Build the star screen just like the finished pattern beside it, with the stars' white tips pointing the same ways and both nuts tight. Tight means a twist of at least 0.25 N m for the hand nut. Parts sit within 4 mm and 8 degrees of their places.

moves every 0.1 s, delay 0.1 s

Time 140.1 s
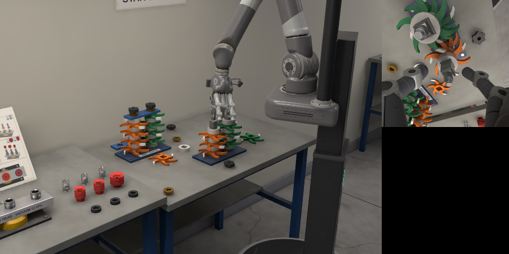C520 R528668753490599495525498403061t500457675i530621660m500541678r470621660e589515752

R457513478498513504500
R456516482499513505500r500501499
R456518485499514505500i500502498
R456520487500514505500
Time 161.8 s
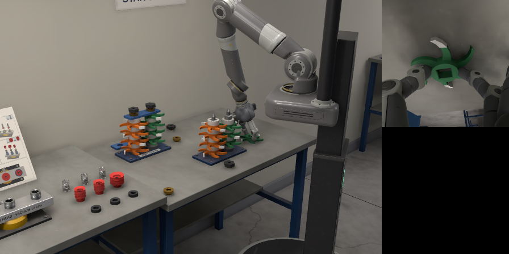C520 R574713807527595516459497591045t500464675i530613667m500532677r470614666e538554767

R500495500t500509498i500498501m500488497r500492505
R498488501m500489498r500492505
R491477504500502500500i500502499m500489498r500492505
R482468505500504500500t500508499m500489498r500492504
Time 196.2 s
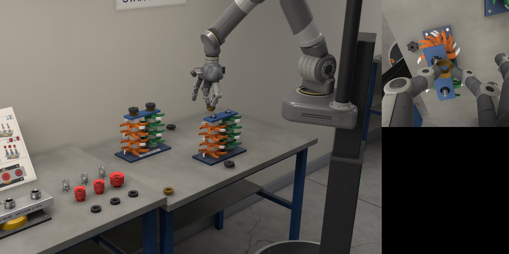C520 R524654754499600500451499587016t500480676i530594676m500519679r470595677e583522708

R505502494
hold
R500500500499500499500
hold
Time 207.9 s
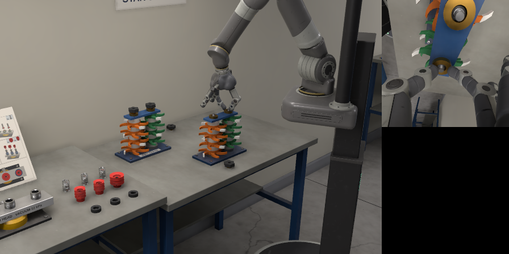C520 R541663768515596525417499556015t500475676i530607671m500514679r470595676e580524705

R500501500
R500501500
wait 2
R500502500t500519493i500503498m500473486r500503499
Rt500511496i500509493m500487493r500514492
Rt500501499i500515488m500504498r500524485
Rt500498500i500514489m500511499r500522486
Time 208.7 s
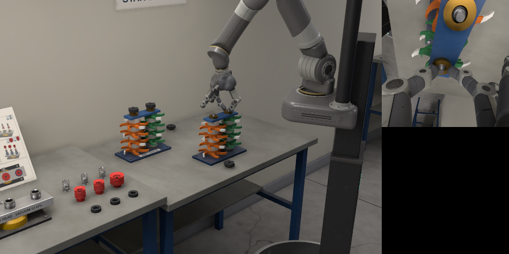C520 R541664768515596524417499556015t500475676i530609670m500514679r470598675e580525705

R500500500t500497500i500513490m500512499r500515489
R500498500i500508493m500509500r500510492
R500494500t500497500i500505495m500503500r500506495
R500490499500499500500t500499500
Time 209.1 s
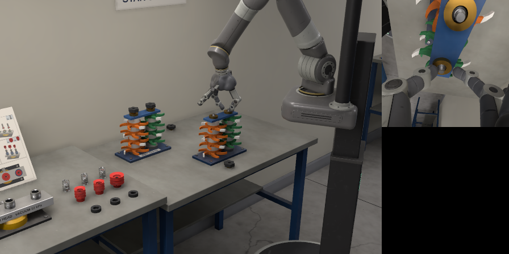C520 R541664768515596524417499556026t500474676i530621660m500524678r470620661e580524705

R500483492500497500500i500502498
R501479482500494500500
R502488468500489500500
R502503458501484500500t500495500m500505500
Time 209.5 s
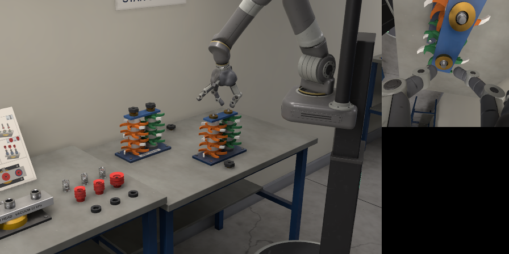C520 R541657764513596525414498551029t500473676i530624657m500525678r470625657e588520705

R501516455501483500500t500488500m500512500
R502523457501483500500e503504480
R503529461500483500500e495508478
R502534464499483500500
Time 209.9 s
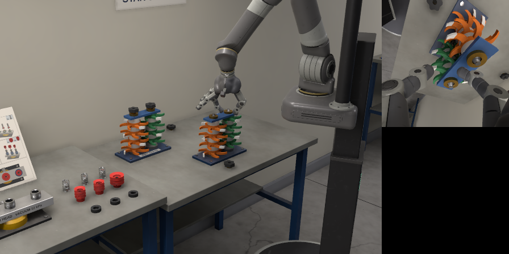C520 R542660747507596528405497532041t500467676i530625657m500532678r470625657e594519698

R501538469499485501500
R501542473499486501500
R501545479499488501500
R501546484499490501500
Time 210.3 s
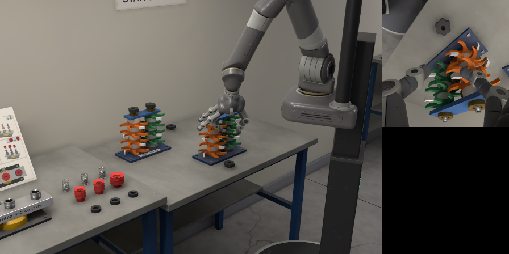C520 R543679731499595530400497505053t500461676i530625657m500537678r470625657e586526688

R501542490499492501500
R500536495499494501500
R500527498499496501500
R500517499
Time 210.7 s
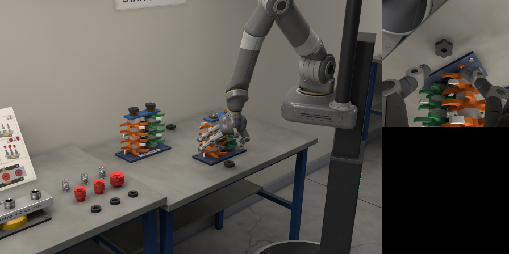C520 R543697726495595530400497492053t500461676i530625657m500537678r470625657e573539682

R500508500499499500500
hold
hold
hold
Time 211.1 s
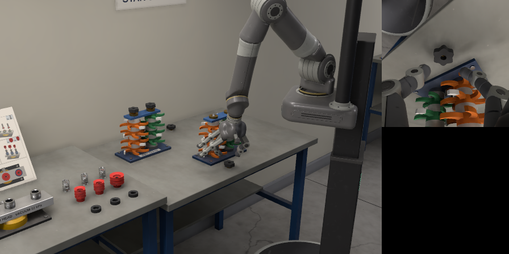C520 R543702726494595529401497490053t500461676i530625657m500537678r470625657e569542681

R501509500
R501518500
R500521500
R499520499t500504500m500497500
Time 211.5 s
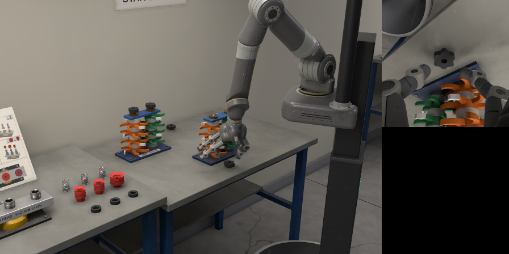C520 R543706726494595529401497490053t500461676i530625657m500537678r470625657e565546681

R501515500t500505500m500496500
R501510501
R500505500t500505500m500496500
Rt500505500m500496500
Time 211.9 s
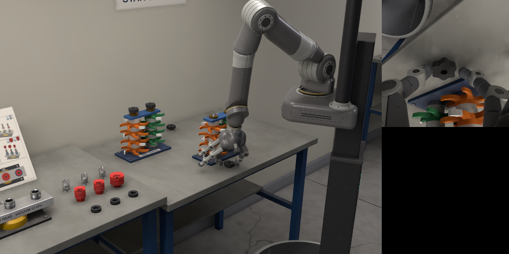C520 R543713726494595529401497490046t500464676i530625657m500534678r470625657e560552680

Rt500505500m500496500
Rt500505500m500496500
Rt500503499i500499501m500495499r500499501
Rt500510497i500495504m500484496r500494505
Rt500516494i500493506m500474491r500493506
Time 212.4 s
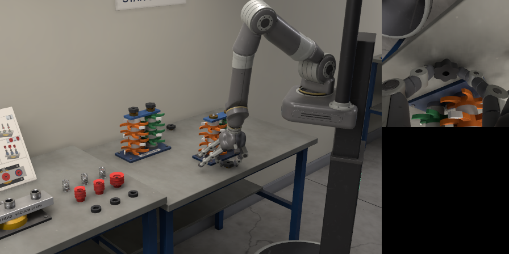C520 R543713726494596529401497490039t500469676i530625657m500531678r470625657e560552680

Rt500518494i500492506m500471490r500493506
Rt500519494i500492506m500471489r500492506
Ri500492506r500492506
Ri500492505r500492506
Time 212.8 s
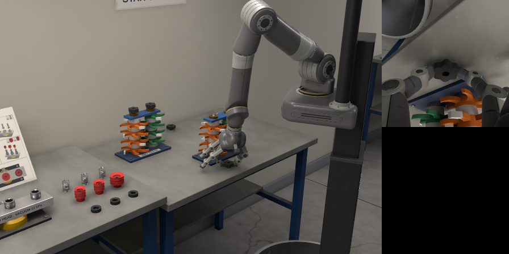C520 R543713726494596529401497490036t500470675i530616663m500529678r470617663e560552680

R500495499i500492505r500492505
R500489497i500492505r500492505
R501482489i500492505r500493505
R502476481500499500500i500492504r500492504
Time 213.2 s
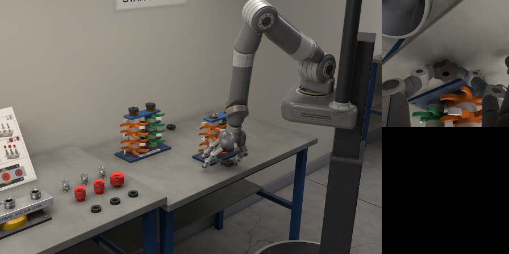C520 R543712725494596529401497490036t500470675i530608669m500529678r470608670e562550680

R501469475500496500500i500492504r500495503
R499465476500493500500i500493504r500500499
R495462493500489500500i500495503r500498500
R491461512500486500500
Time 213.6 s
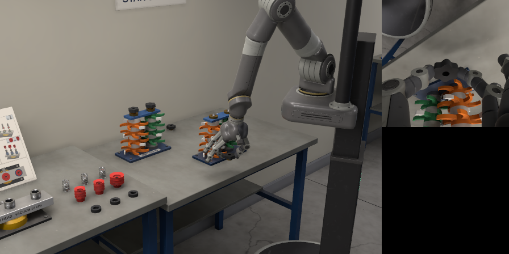C520 R543698715492596528401496484036t500470675i530598675m500529678r470601674e577539676

R489462524500486500500r500495502
R489463529501487500500r500495502
R489463529501487500500
R488464529501487500500
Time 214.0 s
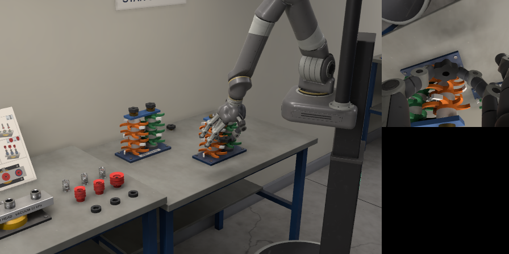C520 R539683722486596525406496466036t500470675i530595676m500529678r470598675e588525690

R488464530500487500500
R488465530500487500500
R487466532501487501500
R487469532501487501500
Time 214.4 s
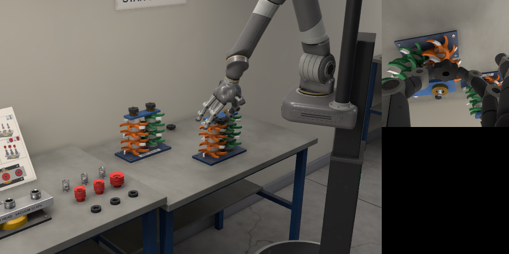C520 R534667735481596522415495448036t500470675i530595676m500529678r470594676e599515709

R488479530500487500500
R489489527500489500500
R492501517501493500500
R496509506
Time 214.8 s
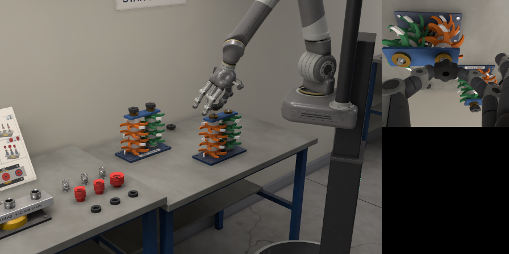C520 R529655748476596517427494432036t500470675i530595676m500529678r470594676e605512720

R499508501
hold
hold
R500503500
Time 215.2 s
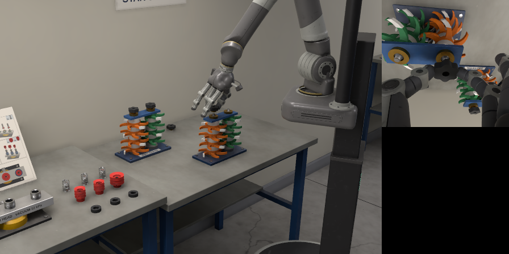C520 R527658751476596517430495429036t500470675i530595676m500529678r470594676e601513720

R500506500
R500507500
R501506500
R501505500
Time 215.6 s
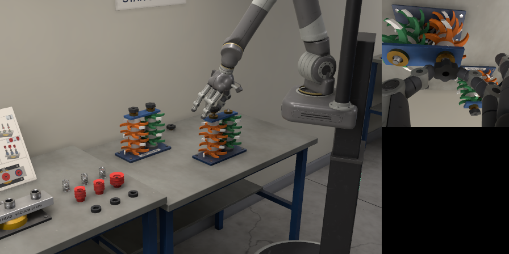C520 R527660751476595517430495429036t500470675i530595676m500529678r470594676e599514720

R500504499
hold
hold
R500501499500507500500t500523492m500464485
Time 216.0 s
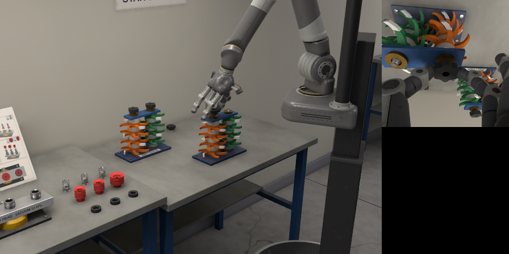C520 R527661751476595517430495429036t500470675i530595676m500529677r470594676e598514719

R500500499500515500500t500524491m500462483
R500500498500518500500t500525491
R499500498500519500500e492505479
R499500498500519500500
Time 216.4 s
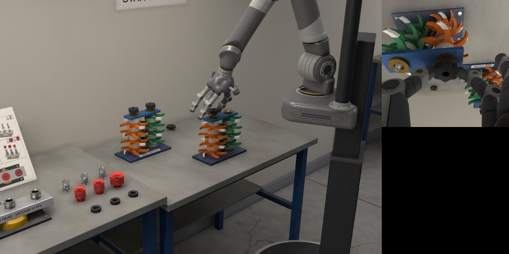C520 R527661751479595521419495442035t500470675i530595676m500529677r470594676e596515715

R499500498500518500500t500519494m500470489
R499500498500518500500t500507498m500490497
R499500498500519500500t500499500m500501500
R498501498500519500500t500498500m500502500
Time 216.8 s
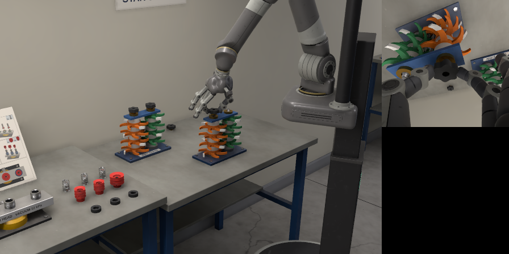C520 R527661751486595526406495467036t500470675i530595676m500529678r470594676e593518707

R498501498499517500500t500497500m500503500
R498500500495510499500t500496500m500504500
R498500503490503497500t500494500i500514492m500505500r500514493
R498499505487500496500t500494500i500517491r500520489
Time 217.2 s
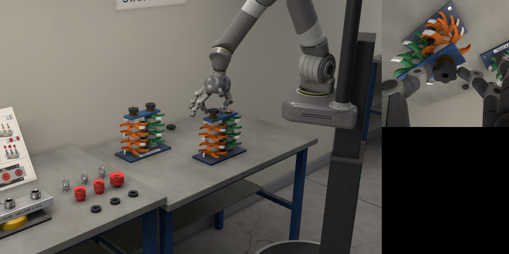C520 R526661750493596526401495490044t500466676i530595676m500532678r470594676e589520704

R498499504486500497500i500520488
R497499502486500497500t500498500i500516489r500516489
R497499502488499497500t500500501i500513490r500512491
R496500499492499498500t500501500r500510492
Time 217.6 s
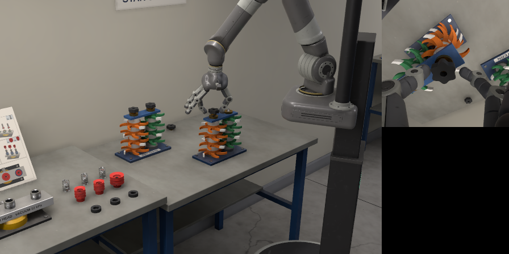C520 R525661751498600507400499490052t500461676i530615665m500536678r470614665e586519716

R494500494i500505495
R489500484499498500500
R482500477500497500500e493505488
R476501481500497501500t500506499i500502499r500501499e490507487
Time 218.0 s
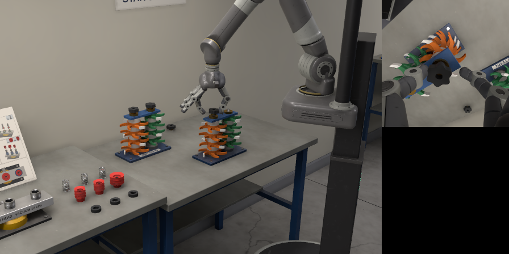C520 R523661748500600500401500488056t500456676i530623658m500536678r470624658e583520718

R473501491500497501500t500509499e487508493
R474500505500497501500t500510499
R477500515500497500500t500509499
R485500522501496500500
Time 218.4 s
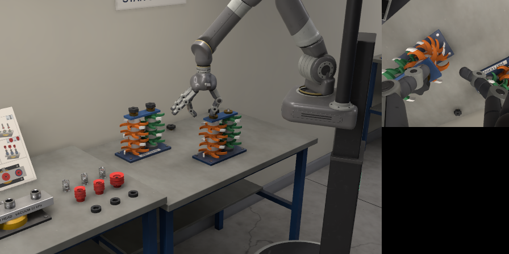C520 R513662742500600499401500485052t500461676i530626656m500536678r470625657e578524714

R494501526500496501500
R505501526500496501500t500498500
R514500523500497501500t500496501
R520499514500497501500t500495501
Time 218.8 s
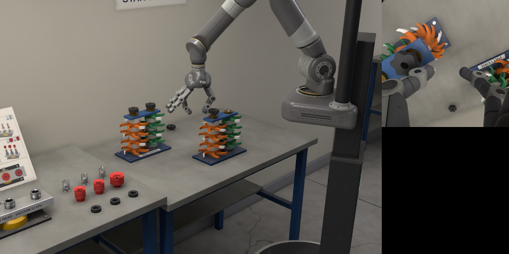C520 R510662752500600500402500480046t500467675i530625657m500536678r470625657e574526718

R525501504500497500500t500494501
R525501494500497499500t500492501
R522501485501498499500t500492501
R516501476500498500500t500493501
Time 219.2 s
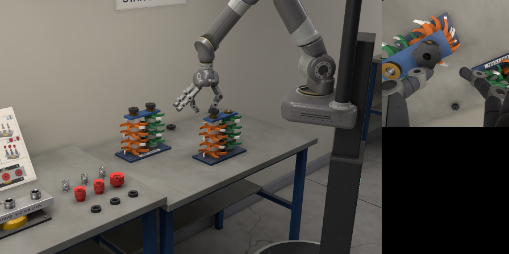C520 R518662757499600500403499475048t500465675i530625657m500536678r470625657e579522721

R508500471500498500500
R498500473500498500500
R491501476500498500500t500505500
R483500482500498500500t500508499
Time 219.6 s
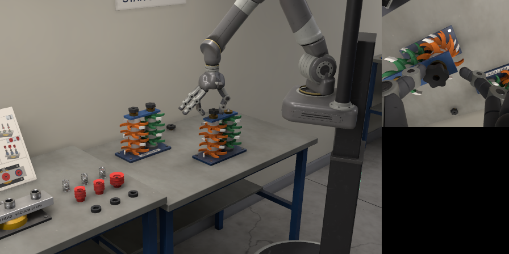C520 R523662746499600500404499471060t500453677i530625657m500536678r470625657e584520718

R477500488500497500500t500510499
R473500499500496500500t500512499e484509494
R473500510500496500500t500512499
R480500521501496501500t500508499
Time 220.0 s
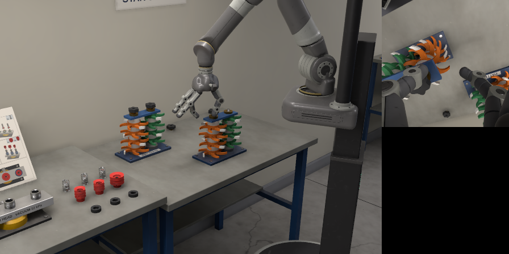C520 R515662740500600499405500468055t500458676i530625657m500536678r470625657e580523715

R489500526500496501500
R500500526500496501500
R509501523500497500500t500497500
R518501516500497500500t500495501
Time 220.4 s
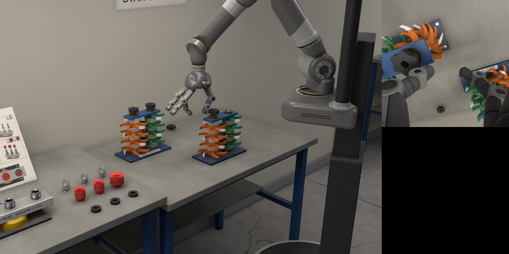C520 R509662750500600500407500463045t500468675i530625657m500536678r470625657e575525719

R523500509500497500500t500495501
R525500499500497500500t500493501
R524501490500498500500t500492501
R520501479500498500500t500493501
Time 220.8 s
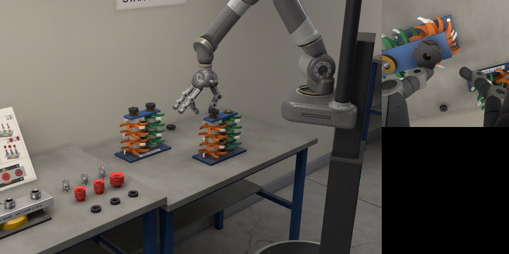C520 R516662755500600500409499459046t500467675i530625657m500536678r470625657e579522722

R513501473500498500500
R503500473500498499500
R495500475500498499500t500506500
R487500479500498500500t500508499
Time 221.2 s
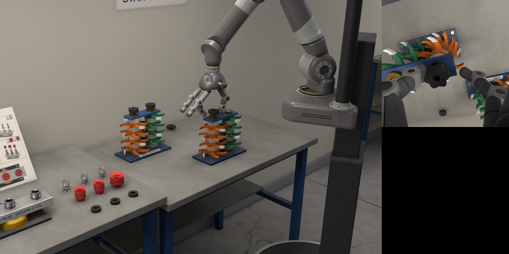C520 R524662746500600500411500455059t500454677i530625657m500536678r470625657e584520720

R479500484500497500500t500510499
R473500494500496501500t500512499
R471500505501496501500t500512498e484509496
R476500517501496501500t500508499e484509500
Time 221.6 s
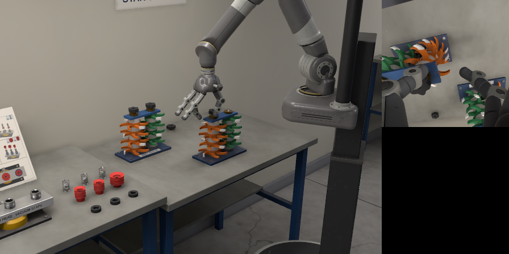C520 R517662738500600499412500452055t500458676i530625657m500536678r470625657e581522717

R485500523500496500500
R495500525500496500500t500499500
R505501525500497501500t500496501
R515501520500497501500t500494501
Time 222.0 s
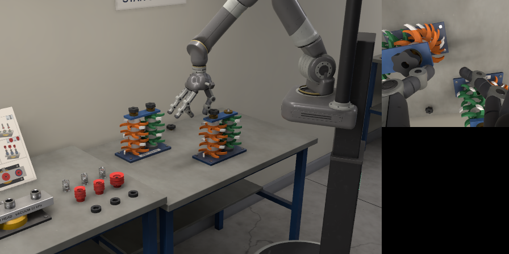C520 R510662747501600500415501447044t500469675i530625657m500536678r470625657e576525719

R522500514500497500500t500493501
R525501503500498500500t500491502
R525501493500498500500t500491502
R523501483500498499500t500492501
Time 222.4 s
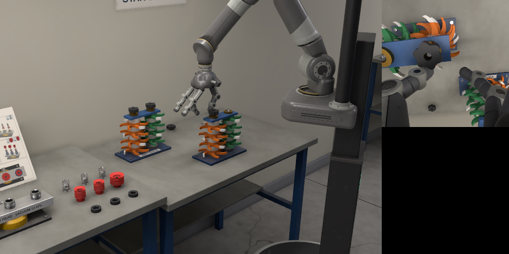C520 R517662754499600500418499443048t500465675i530625657m500536678r470625657e579522723

R516500477500498500500
R507500475500498500500t500502500
R500500475500497500500t500505499
R491500477500497500500t500508499
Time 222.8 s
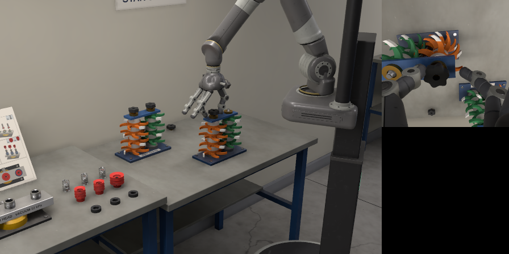C520 R525663746499600500420500440060t500453677i530625657m500536678r470625657e585519721

R482500480500497500500t500510499
R475500489500497500500t500512499
R470500500500496501500t500513498
R473500512500496501500t500510498
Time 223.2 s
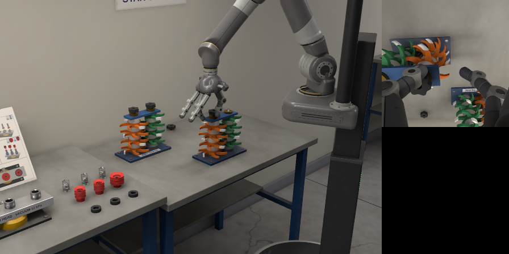C520 R520663737500600500422500438056t500457676i530625657m500536678r470625657e583521718

R480500521500496500500e485509504
R491500525500496500500e490506506
R500501525500496501500t500497501
R511501522500497501500t500495502
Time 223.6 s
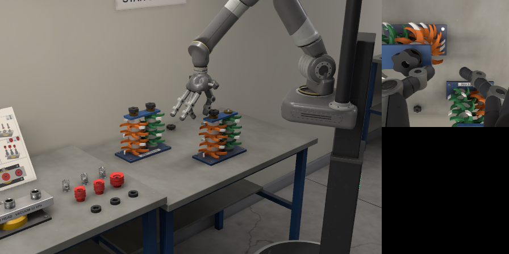C520 R511663744500600500425500434044t500469674i530625657m500536678r470625657e577524719

R519500517500497500500t500494502
R524500507500497500500t500493502
R524501498500498500500t500492501
R518501494
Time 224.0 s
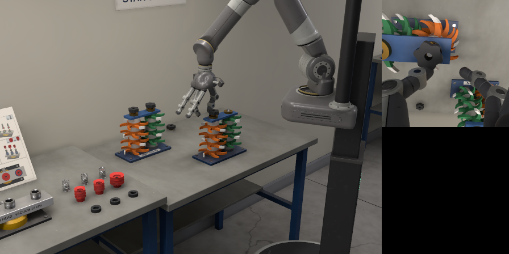C520 R517663752499600500429499430048t500465676i530625657m500536678r470625657e580522724

Rt500497500
Rt500501500
hold
R500500498500500500500t500504500
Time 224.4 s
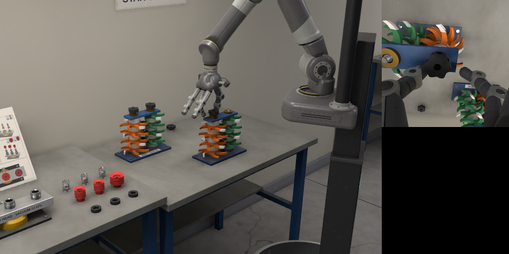C520 R522663751500600500429500429056t500457676i530625657m500536678r470625657e583521724

R503500495t500505500
R507500493500499500500
R508500496500497500500t500506499
R506500500500495500500t500507499
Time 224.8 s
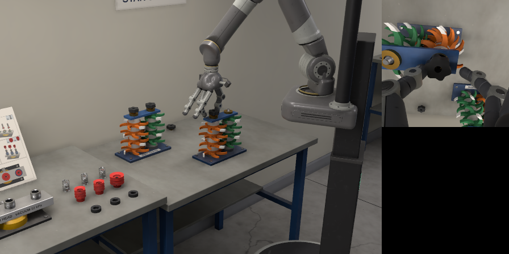C520 R523663750500600500430500428056t500457677i530625657m500536678r470625657e584520723

R503499503500496500500t500507499
R503499503500497500500
R502499502500498500500t500504499
hold
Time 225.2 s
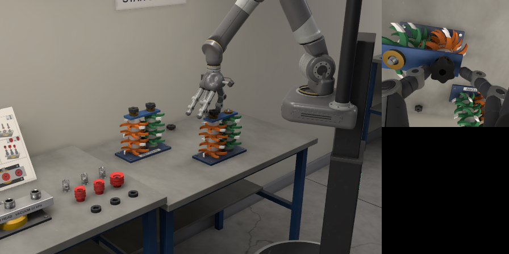C520 R525663751499600500435500424050t500463676i530625657m500536678r470625657e585519724

R500500500
Rt500501500
Rm500496500
R500499500500496500500t500499500
R500499500500492500500m500496500
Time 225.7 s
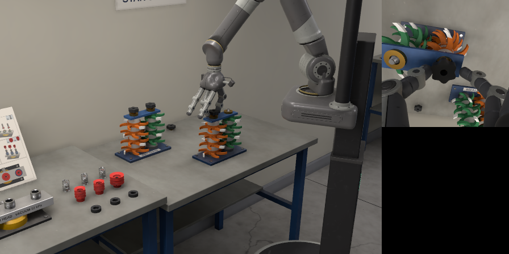C520 R525663751499600500435500424048t500464675i530625657m500536678r470625657e585519725

R500500500500494500500m500496500
Rm500496500
Rm500496500
Rm500496500
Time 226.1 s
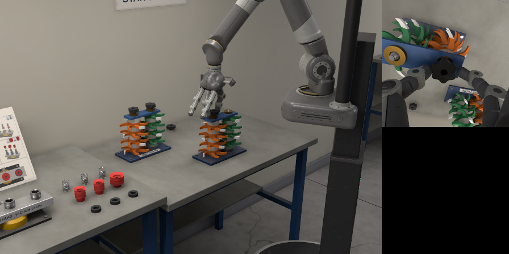C520 R525663751500600500442500419044t500463675i530625657m500531678r470625657e586519725

Rm500496500
R500500500500502500500m500496500
R500500500500511500500t500502500m500497499r500500501
R500500501500521500500t500512498i500497502m500484495r500495504
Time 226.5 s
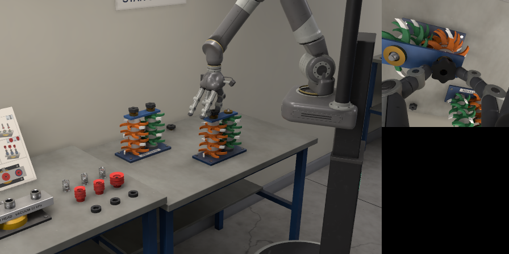C520 R525663751500600500441500420041t500463675i530625657m500527678r470625657e586519725

R500500501500533500500t500521494i500494505m500470488r500493506
R499500501500541500500t500525492i500491508m500463483r500490508e495503488
R499500501500544500500i500492506r500493505
R499500501500544500500t500526491i500494504m500463483r500496503
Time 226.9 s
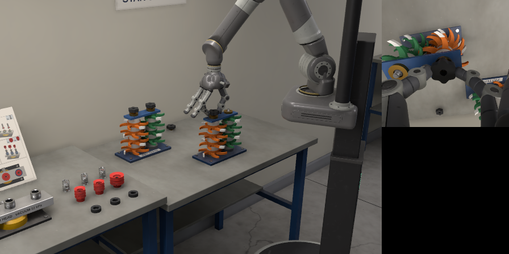C520 R525663751500600500411500455036t500466675i530616664m500525677r470615665e584520722

R499500501500537500500i500495504r500498501
R499500500500528500500i500493504
R499500500500523500500i500493504r500501499
R499500500500520500500
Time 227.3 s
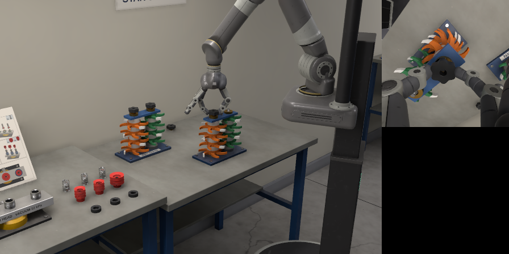C520 R525663752500600500401500510036t500466675i530609669m500525677r470605672e583521718

R499500499500516500500i500494503
R499500499500512501500i500494503r500504497e498501493
R499500499500506501500
Ri500495502
